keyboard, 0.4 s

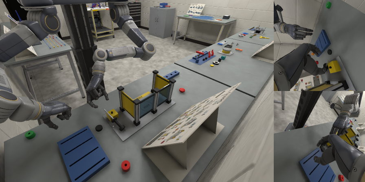R -321 435 337, 1 100 0, 35 -1 94, 38, tips 15 20 124, 24 74 126, 6 73 125, -10 40 66, -22 39 60. L -184 452 474, 44 82 -36, 63 1 77, 58, tips 15 -10 125, 24 -83 125, 7 -83 125, -10 -40 66, -21 -39 59. Base. Camera 568, 0 63 78, 100 0 0

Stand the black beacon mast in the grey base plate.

L> a3 f10 w3 x1
